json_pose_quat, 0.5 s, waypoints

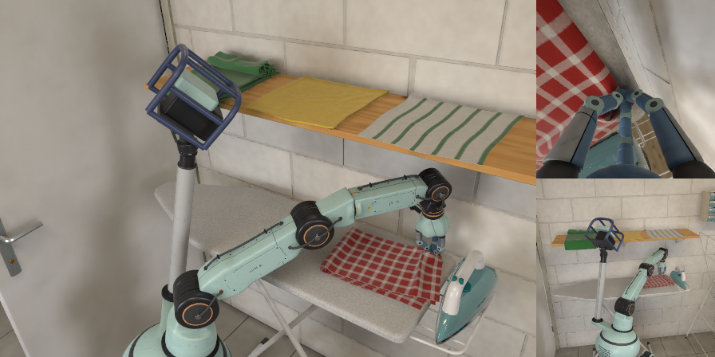R 681 88 897, 13 13 -98, 98 -19 11, 0, tips 0 -5 148, 3 4 148, -6 4 147. Camera 116 -1027 1866, 7 86 -50, 99 -12 -7
{"arm": {"position": [0.681, 0.088, 0.897], "rotation": [0.008, -0.767, -0.635, -0.092], "gripper": 0.000, "thumb": [0.000, -0.005, 0.148], "index": [0.003, 0.004, 0.148], "middle": [-0.006, 0.004, 0.147]}}

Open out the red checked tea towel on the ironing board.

{"arm": {"position": [0.680, 0.085, 0.895], "rotation": [0.009, -0.767, -0.635, -0.091], "gripper": 0.057, "thumb": [0.000, 0.031, 0.120], "index": [-0.037, -0.022, 0.103], "middle": [0.032, -0.018, 0.107]}}
